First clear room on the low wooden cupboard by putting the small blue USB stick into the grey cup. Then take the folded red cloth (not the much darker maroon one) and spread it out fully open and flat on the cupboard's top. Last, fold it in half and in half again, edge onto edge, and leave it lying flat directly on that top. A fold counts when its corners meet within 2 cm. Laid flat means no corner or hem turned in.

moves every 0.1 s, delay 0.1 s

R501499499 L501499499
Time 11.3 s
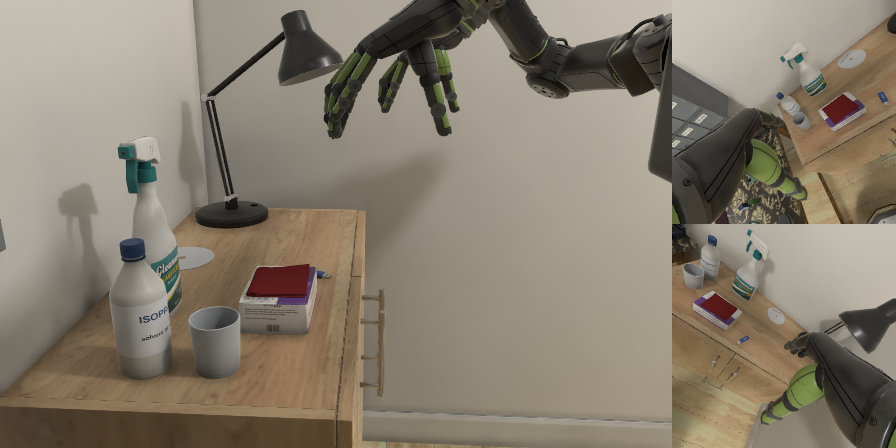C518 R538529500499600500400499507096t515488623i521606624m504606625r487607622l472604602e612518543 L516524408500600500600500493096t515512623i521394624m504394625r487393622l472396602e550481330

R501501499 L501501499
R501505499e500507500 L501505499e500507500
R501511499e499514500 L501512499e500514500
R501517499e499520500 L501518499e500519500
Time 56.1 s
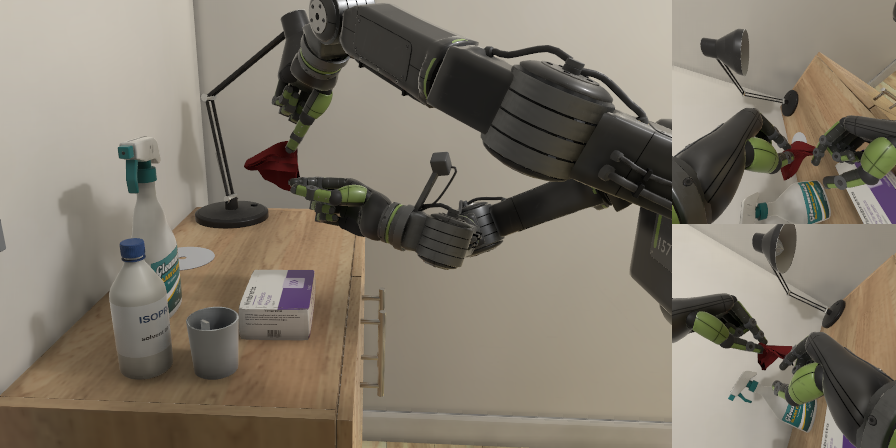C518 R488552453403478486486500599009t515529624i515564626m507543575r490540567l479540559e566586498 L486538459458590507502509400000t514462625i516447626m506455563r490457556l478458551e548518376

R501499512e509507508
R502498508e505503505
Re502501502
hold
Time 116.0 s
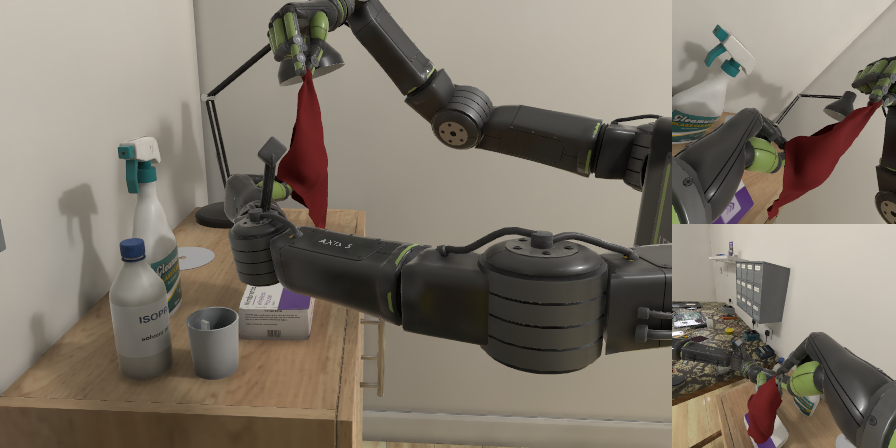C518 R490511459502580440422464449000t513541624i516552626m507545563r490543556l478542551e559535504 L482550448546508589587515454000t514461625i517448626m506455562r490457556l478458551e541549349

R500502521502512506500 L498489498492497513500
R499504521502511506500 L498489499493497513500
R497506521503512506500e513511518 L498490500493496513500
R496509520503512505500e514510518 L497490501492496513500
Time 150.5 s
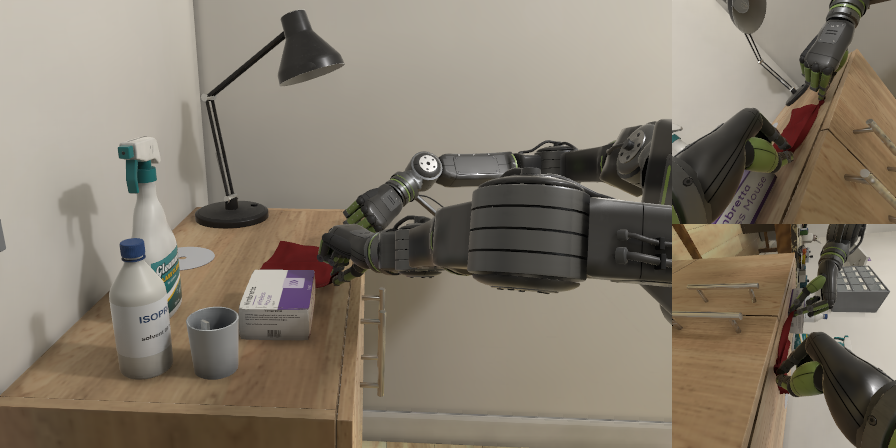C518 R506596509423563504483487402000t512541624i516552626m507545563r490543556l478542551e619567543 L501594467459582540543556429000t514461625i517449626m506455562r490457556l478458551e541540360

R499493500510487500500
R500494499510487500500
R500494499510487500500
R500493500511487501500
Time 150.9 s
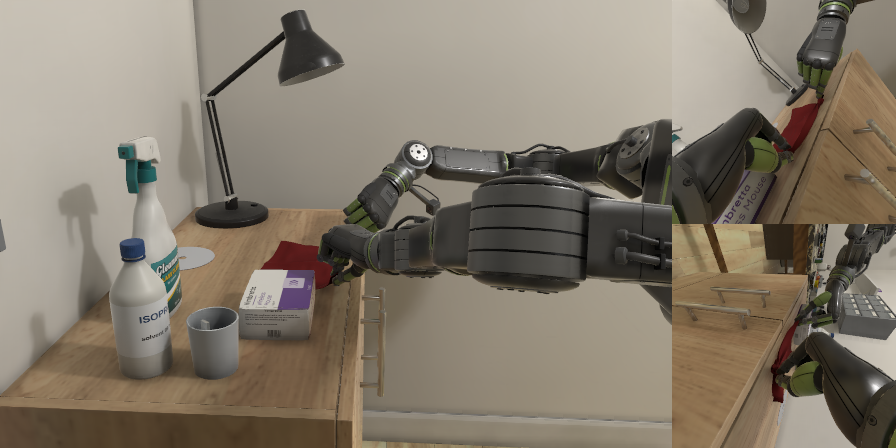C518 R506594509422563499503501400000t512541624i516552626m507545563r490543556l478542551e614569541 L501594467459582540543556429000t514461625i517449626m506455562r490457556l478458551e541540360

R500494499510488501500
R500494499510488500500
R500493499510487500500
R499493500510487500500
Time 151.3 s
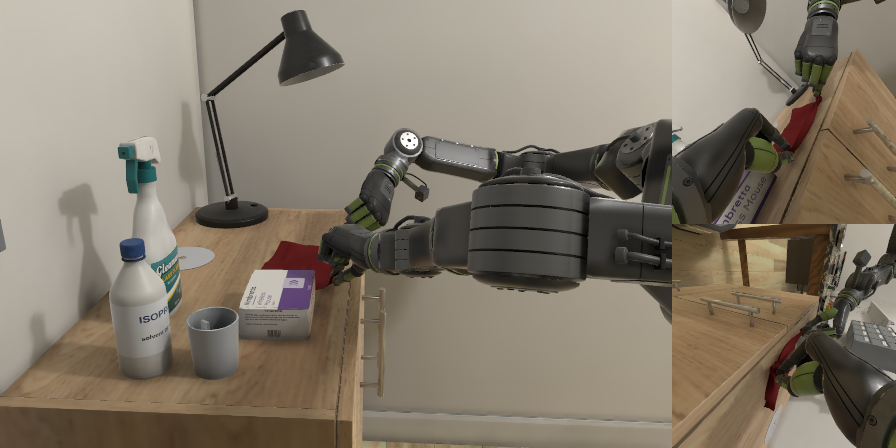C518 R505592509422562494521517404000t512541624i516552626m507545563r490543556l478542551e608570540 L501594467459582540543556429000t514461625i517449626m506455562r490457556l478458551e541540360

R499494499510488500500
R500494499510489500500
R500495499507493500500
R500497499502497500500
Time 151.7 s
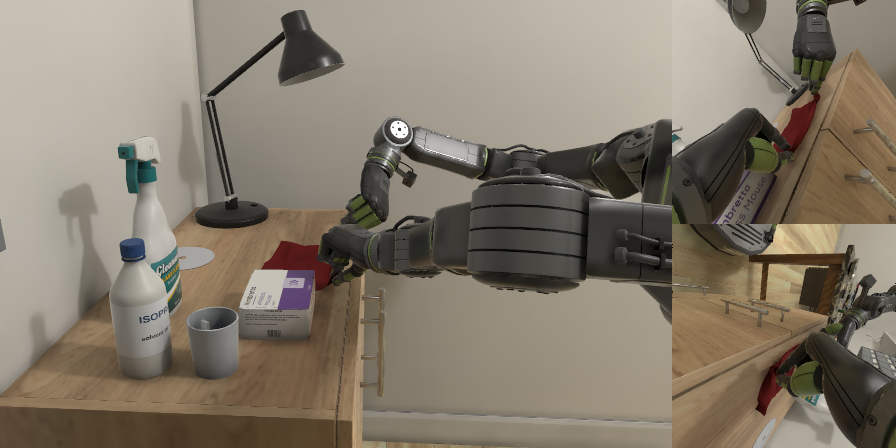C518 R505589508424564489538531413000t512541624i516552626m507545563r490543556l478542551e601569538 L501594467459582540543556429000t514461625i517449626m506455562r490457556l478458551e541540360

hold
hold
hold
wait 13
R506501498 L504499498
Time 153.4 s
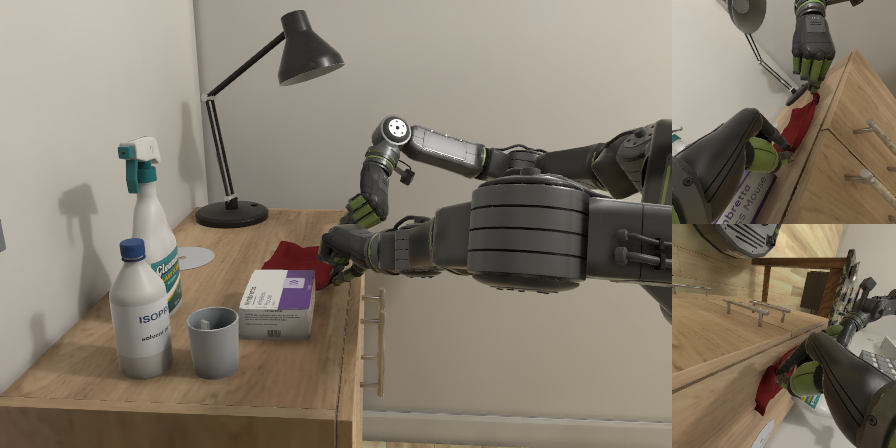C518 R505590508424564488539530413000t512541624i516552626m507545563r490543556l478542551e600569538 L501594467459582540543556429000t514461625i517449626m506455562r490457556l478458551e541540360

R510504497 L507500497
R512505497 L508499497e500498501
R511504498 L507499498e500497502
R507502498
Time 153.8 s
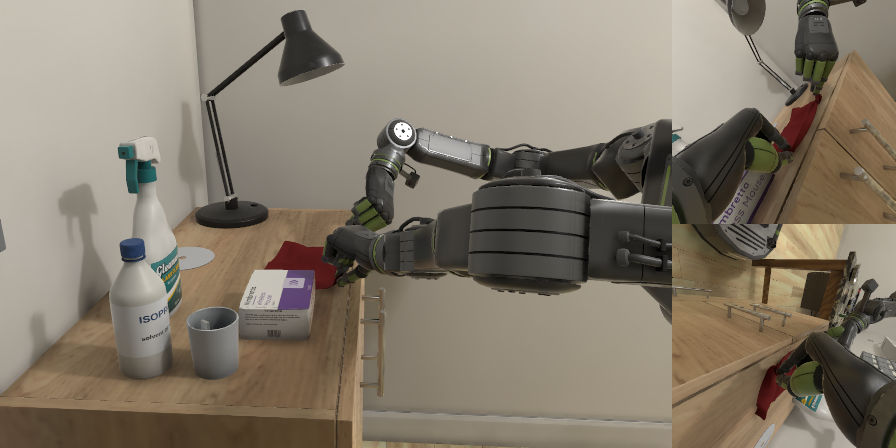C518 R508591508424564488539531413000t512541624i516552626m507545563r490543556l478542551e604569539 L504594466459582540542556429000t514461625i517449626m506455562r490457556l478458551e541539359

hold
hold
L501499499
hold
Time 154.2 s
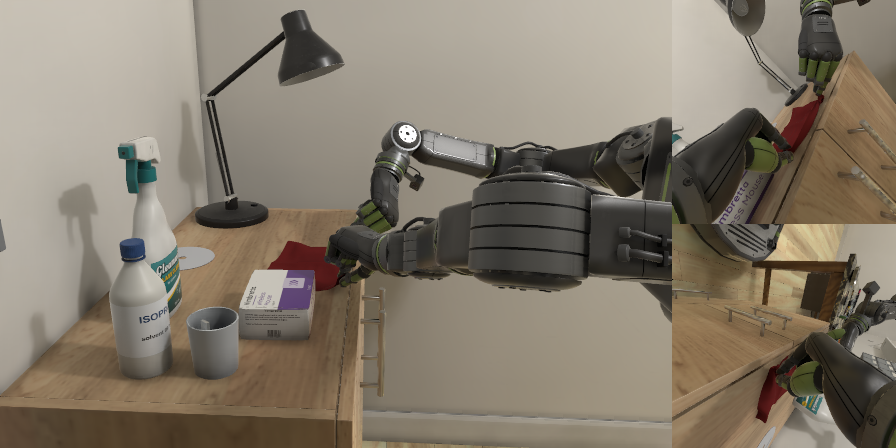C518 R510592507424564488539530413000t512541624i516552626m507545563r490543556l478542551e606568540 L504594466460582540543556429000t514461625i517449626m506455562r490457556l478458551e541539359

Rt504512496i502488495 Lt502486495i502512495
Rt504505498i501496498m500499503r500499502l500499501 Lt502493497i501505498m500501504r500502502l500501501
Rt503493500i499508500m500500507r500498506l501498505 Lt501505499i499491501m500502507r500501504l501502506
Rt503487501i498515501m500499510 Lt501511500i498485501m500501506r500502509l501502505
Rt502486501i498513500l500499503 Lt501512500i498486499m500501508l501501507
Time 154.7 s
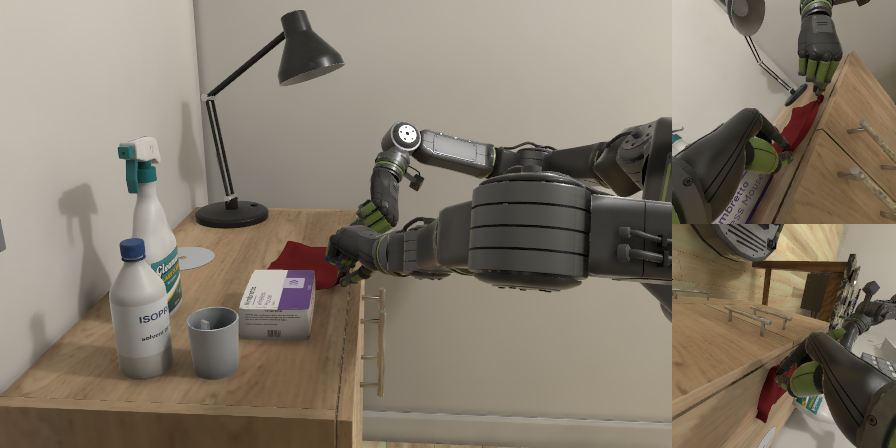C518 R510592507424564488539530413000t513540624i517554625m507544566r490541558l478541553e606568540 L504594466459582540543556429000t514461624i516447626m506456566r490458558l478460553e541539359

Rt500492500m500499504r500500502l500500502 Lt500508500i499493499m500500505
Ri500501499m499500502r500500502 Lt500503500r500500502l500500502
Rl500500502 Lm500500501l500500501
Rr500500502
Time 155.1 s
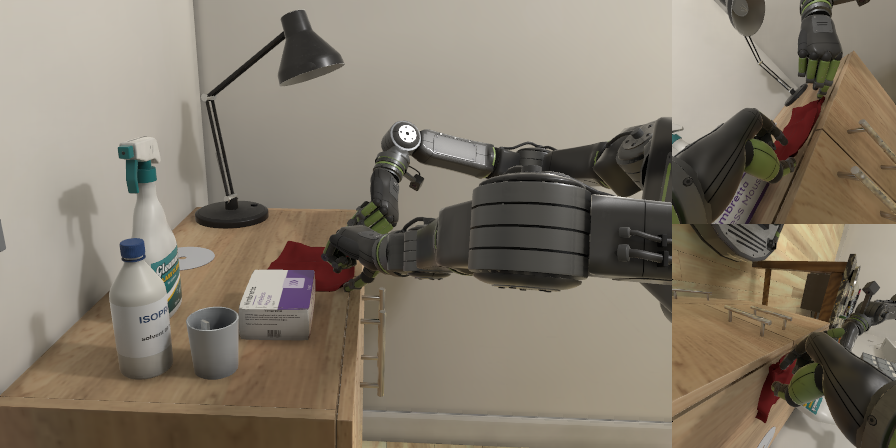C518 R510592507424564488539530413011t515528624i515565625m506544574r490541563l478540557e606568540 L504594466459582540543556429012t515472624i515434625m506457574r490459566l479461559e541539359

Rr500500502l500500502
Rr500500502
hold
Rl501499501
hold
Le499515494
Le498530489
L501499499e500535489
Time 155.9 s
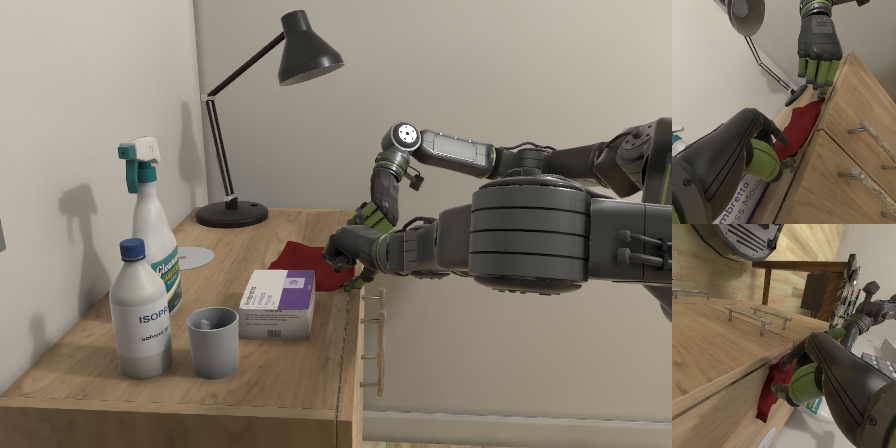C518 R510592508424564488539530413011t515528624i515565625m506544574r490540566l479539560e606568540 L504594466459582540542556429012t515472624i515434625m506457574r490459566l479461560e541541358

Le501533493
Le503537494
L502500500e505539495
Le506534499
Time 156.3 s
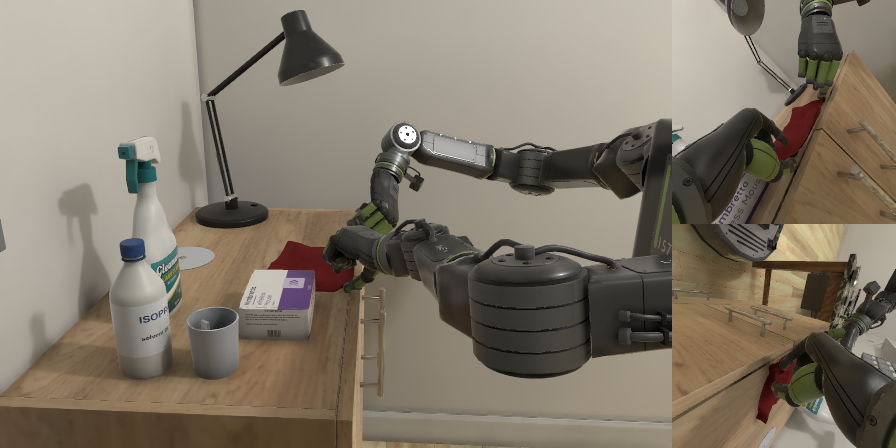C518 R510593507424564488539530413011t515528624i515565625m506544574r490540566l479539560e606569539 L504595466460582540543555429012t515472624i515434625m506457574r490459566l479461560e541557354

Re501497501 L500499499e508536500
L500498499e511538501
R504492501 L505494498e508525501
R510485504 L511490496
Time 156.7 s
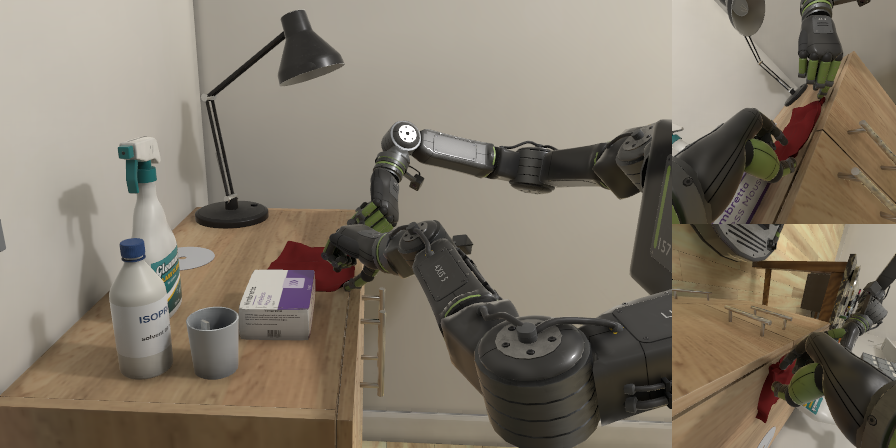C518 R510592507424564488539531413011t515528624i515565625m506544574r490540566l479539560e606568540 L504594466460583540543555429012t515472624i515434625m506457574r490459566l479461560e545572353

R508483504499504498500 L511487498498502501500
R501487500497510495500 L507487503495504502500
R494490497496513493500 L502490507492506502500
R491491497496514493500 L499492509490507503500
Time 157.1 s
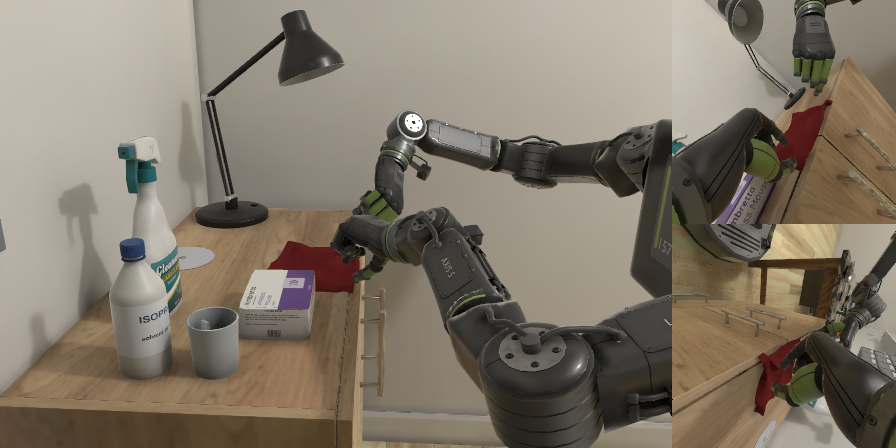C518 R512587509425566492534527410011t515528624i515565625m506544574r490540566l479539560e608565541 L508590466460583538540553425012t515472624i515434625m506457574r490459566l479461560e544570353

R490491497496514493500 L498492511489507503500
R490492496495514493500 L499492512489507503500
R487493496495514494500 L499492511489508503500
R483494496494514495500 L498492511489508503500
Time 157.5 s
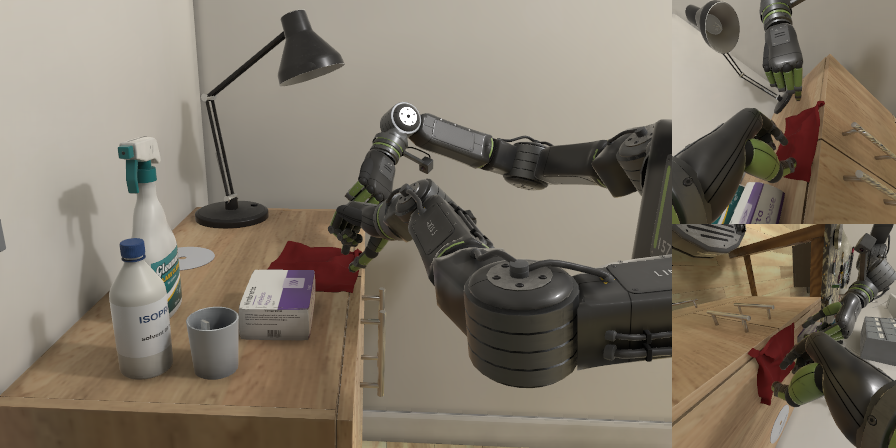C518 R508584508433574502516518403011t515528624i515565625m506544574r490540566l479539560e602565539 L507587471460587529530542414012t515472624i515434625m506457574r490459566l479461560e541557360

R477496494493513497500 L497491511489507503500
R471499494492512499500 L498492511489507503500
R471500494492510500500 L498492511489507503500
R476500495494508501500 L498492511490507502500
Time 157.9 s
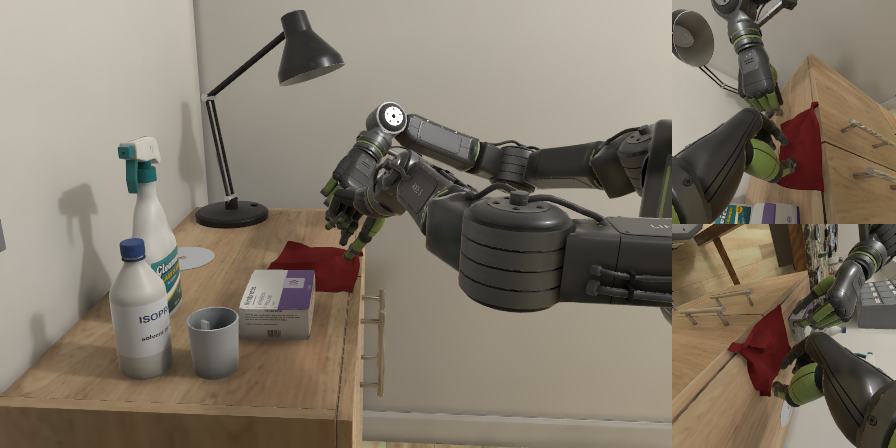C518 R498583506438578507497506400011t515528624i515565625m506544574r490540566l479539560e594567535 L506584476459589518518527405012t515472624i515434625m506457574r490459566l479461560e541545369

R486500496496505501500 L500494508493505502500
R496499498499502501500
R500498499
hold
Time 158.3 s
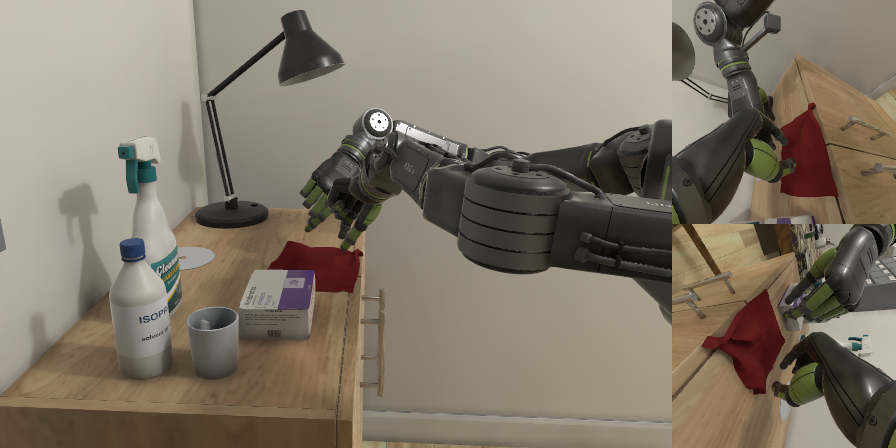C518 R491584505439579506489500401011t515528624i515565625m506544574r490540566l479539560e589569532 L505583479458590511510517402012t515472624i515434625m506457574r490459566l479461560e543541376

R501499499500500500500t500497500i500503500
R496501496500501499500t500491500i500509500
R489504491500503499500
R481507486500504498500
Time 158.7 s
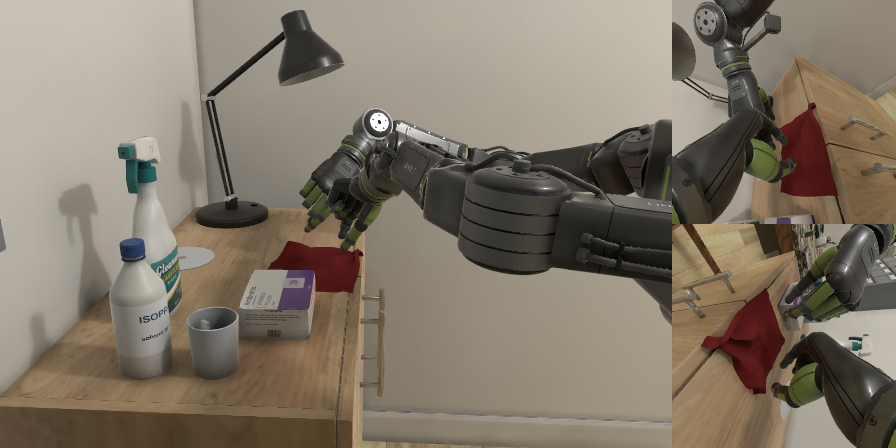C518 R490584505439579507489500401016t515525624i515568625m506544574r490540566l479539560e588569532 L505583479458590511510517402012t515472624i515434625m506457574r490459566l479461560e543541376

R476510483500505497500
R477514483500505498500
R482516486500505498500
R489517492e493503492
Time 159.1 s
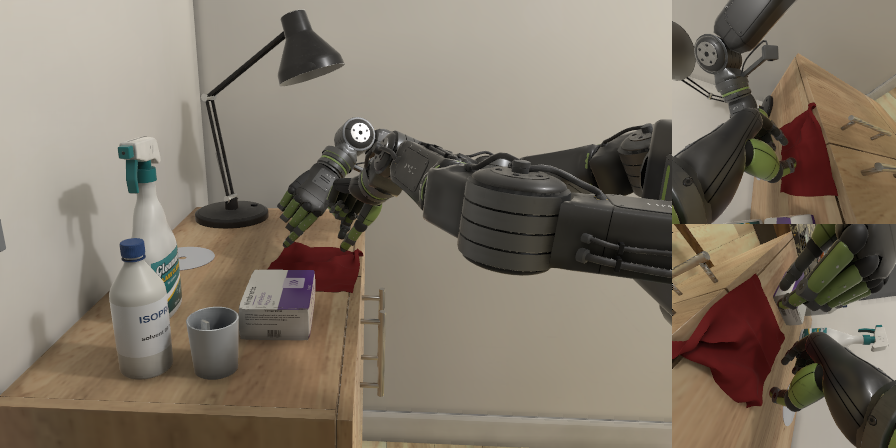C518 R480589498443581511482500402025t515519624i515574625m506544574r490540566l479539560e580570525 L505583479458590511510517402012t515472624i515434625m506457574r490459566l479461560e543541376

R496515496
R501510499
R501503499
R501499499
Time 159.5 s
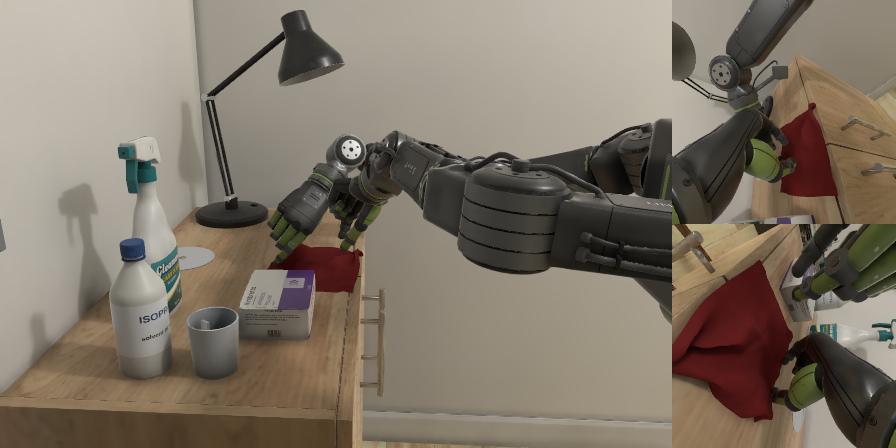C518 R477596496444582512480500402025t515519624i515574625m506544574r490540566l479539560e578572523 L505583479458590511510517402012t515472624i515434625m506457574r490459566l479461560e543541376

hold
Ri500501500
hold
R501500499
R501501499
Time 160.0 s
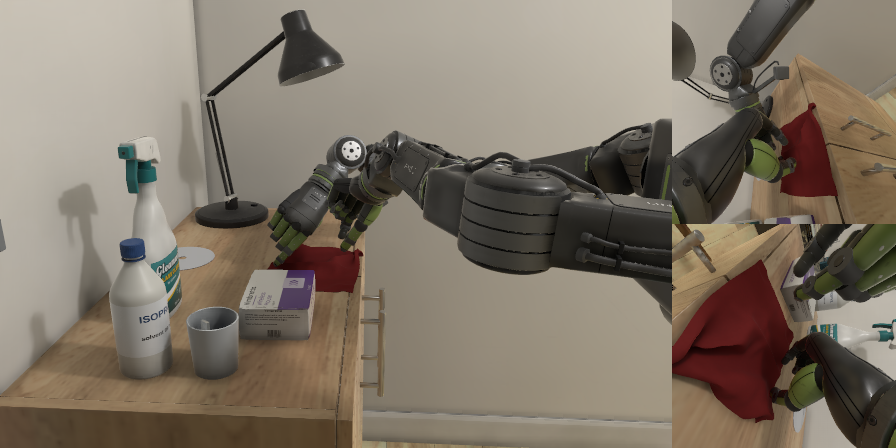C518 R477596496444582512480500402025t515519624i515575625m506544574r490540566l479539560e578572523 L505583479458590511510517402012t515472624i515434625m506457574r490459566l479461560e543541376

hold
R501500499
hold
hold
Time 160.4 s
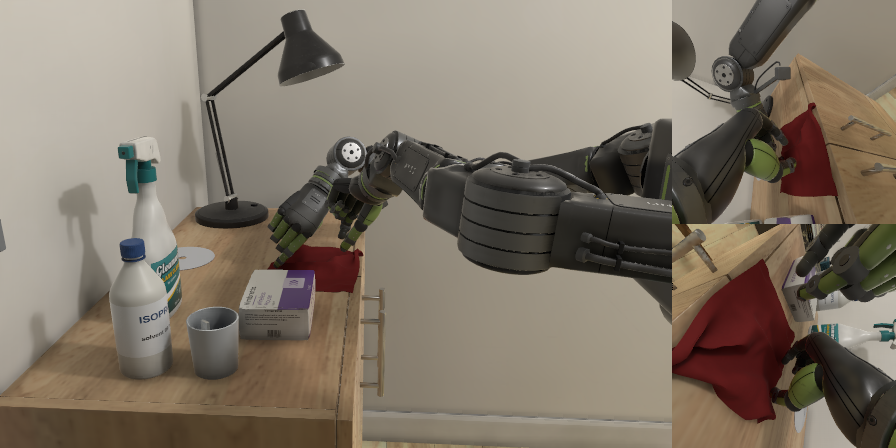C518 R477597496444582512480500402025t515519624i515575625m506544574r490540566l479539560e579572523 L505583479458590511510517402012t515472624i515434625m506457574r490459566l479461560e543541376

Rt500499500
hold
R500499499
R500500499
R501501499i500501500
R501501500500501500500
Ri500501500
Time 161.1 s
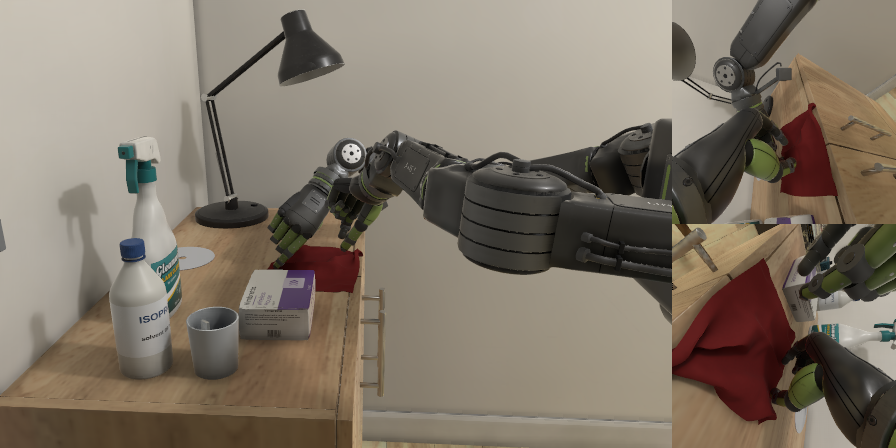C518 R477598496444582512479500402026t515518624i515575625m506544574r490540566l479539560e579573523 L505583479458590511510517402012t515472624i515434625m506457574r490459566l479461560e543541376

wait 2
Rt501496500i500505500
R499501501500499500500t501495500
R497501502500498500500t501492500i500508500
R496501502t501492501i499507501
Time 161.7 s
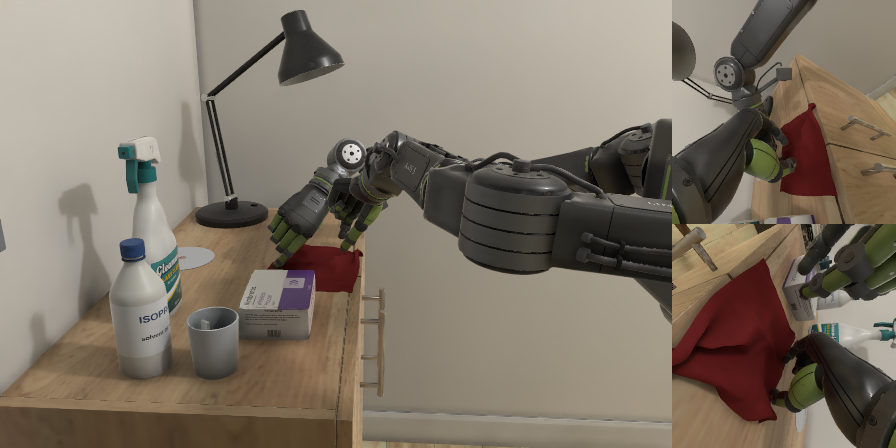C518 R477598497444582512479500402030t514516624i515578625m506544574r490540566l479539560e578573523 L505583479458590511510517402012t515472624i515434625m506457574r490459566l479461560e543541376

R496501502501499500500t502491500i500508500
R497501503501498500500t502492500i500506500
R497501503t502492500i501507500
R496501502500499499500t502493500
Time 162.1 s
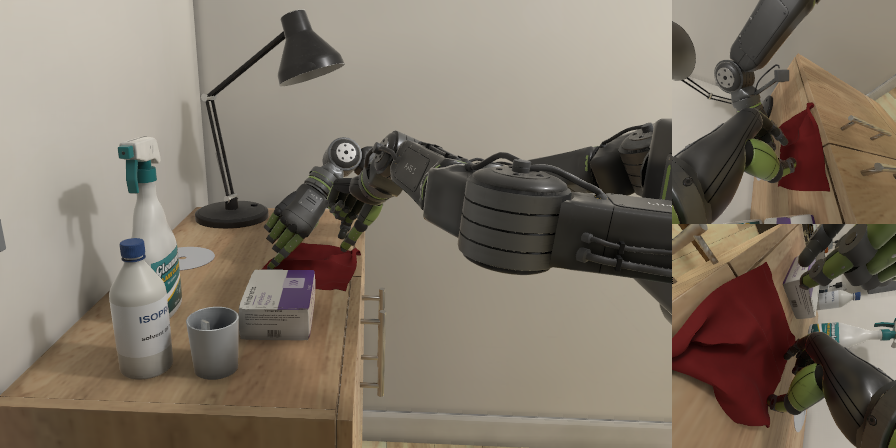C518 R475598498443581511482500402043t515507624i514587625m506544574r490540566l479539560e577572521 L505583479458590511510517402012t515472624i515434625m506457574r490459566l479461560e543541376

R496501502500498499500t502493500i501506500
R496501503500498500500
R496501503t501498500
R496501502500499500500t500501500i500499500
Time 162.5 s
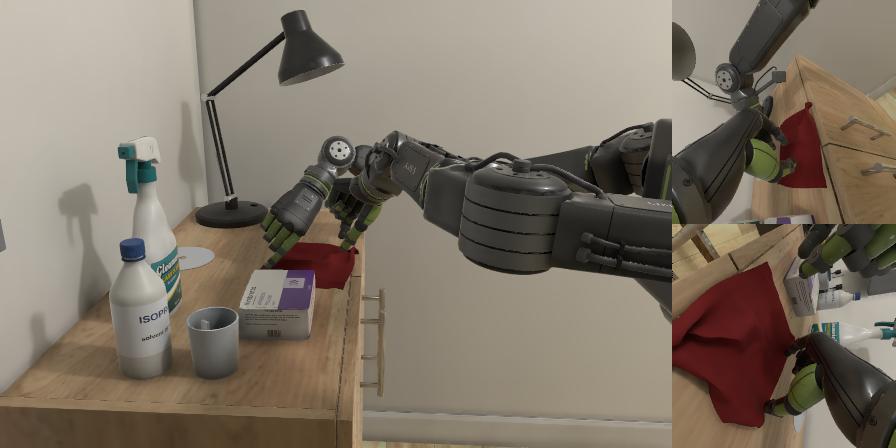C518 R473598499443582509485500401054t515500624i515594625m506544574r490540566l479539560e574571520 L505583479458590511510517402012t515472624i515434625m506457574r490459566l479461560e543541376

R496501503500498500500t500501500i500499500
R496501503500498500500
R497501502t500497500i500502500
R499501502500499500500t500496500i500503500
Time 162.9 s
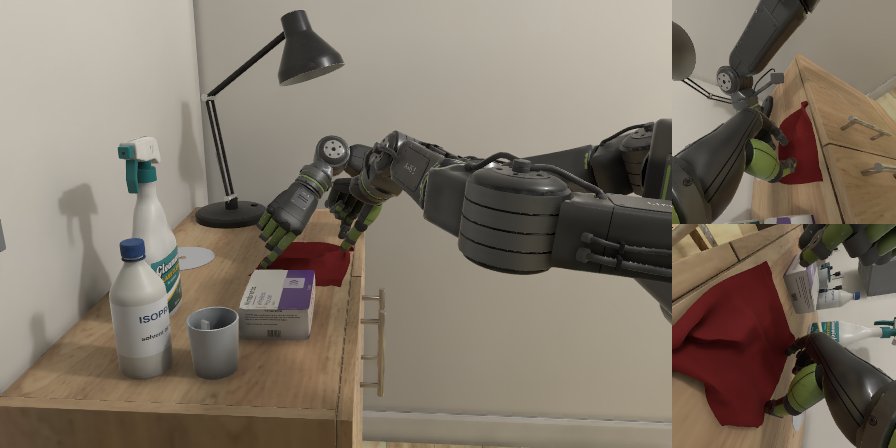C518 R471598501443582507487500401054t514500624i515595625m506544574r490540566l479539560e572570518 L505583479458590511510517402012t515472624i515434625m506457574r490459566l479461560e543541376

R500501503t501493500i500505500
R500501503t501494500i500505500
R501501502t502495500i501504500
Rt502496499i501503499
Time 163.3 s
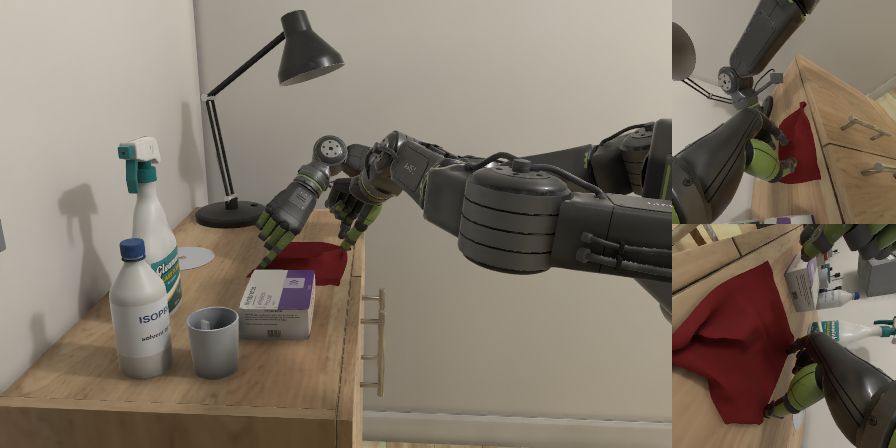C518 R471598502443582507488500401062t513494624i514599625m506544574r490540566l479539560e571569517 L505583479458590511510517402012t515472624i515434625m506457574r490459566l479461560e543541376

Rt502498500
Rt502504501i501497501
Rt502510502i501493502m501500497r500500498l500500498
R501498500t501510502i501492502
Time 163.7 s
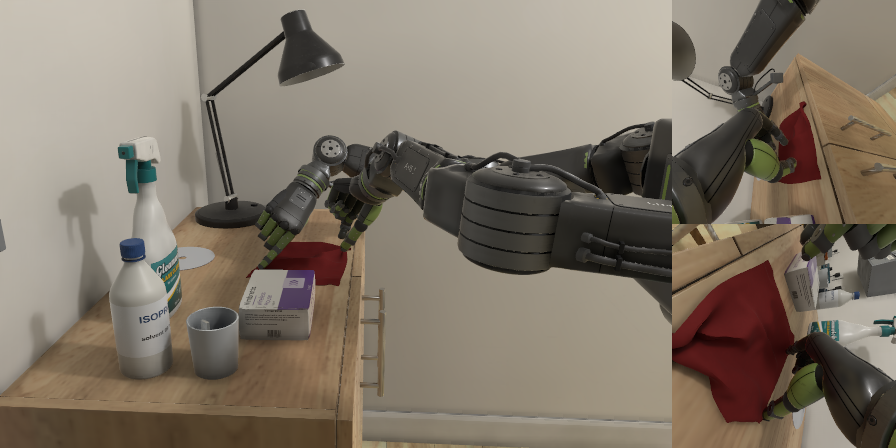C518 R471598502442581507488499401064t514492624i514599626m506544574r490540566l479539560e571569517 L505583479458590511510517402012t515472624i515434625m506457574r490459566l479461560e543541376

R501490499t501505501i501497501m500500498
R503484496501501499500t501496500i500505499m500500502r500500501l500500501
R506483491501505499500t500491499i500509498r500500502
R508487489501507499500
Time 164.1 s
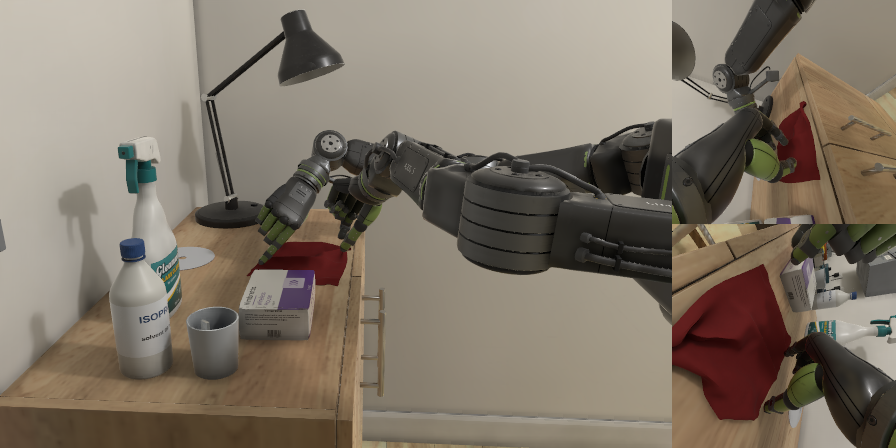C518 R471595502443582507487500401055t515499626i515595627m506544572r490540564l478539558e571568518 L505583479458590511510517402012t515472624i515434625m506457574r490459566l479461560e543541376

R506494492500504500500 L501498499
hold
Rt500499500
R501498499500500500500
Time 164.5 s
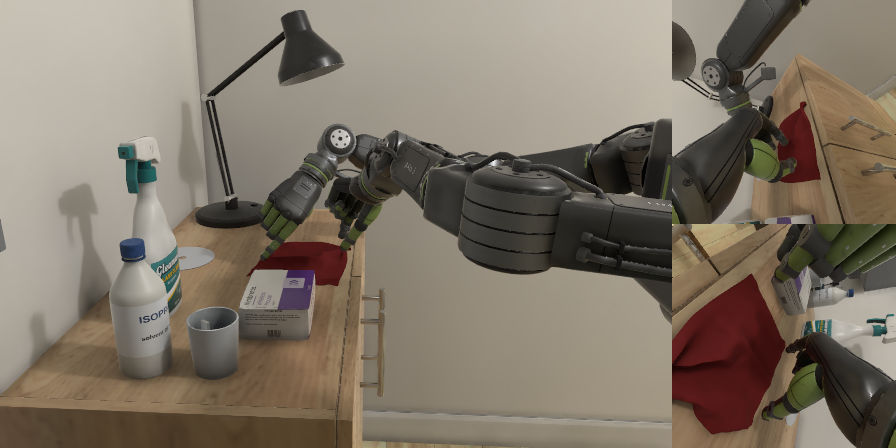C518 R473592499444582512481501402065t515492624i515602625m506544574r490540566l478539559e574569520 L505582479458590511510517402012t515472624i515434625m506457574r490459566l479461560e543541376

hold
R501498499
Rt500509500i500492500
R501498502t500513500i500488500
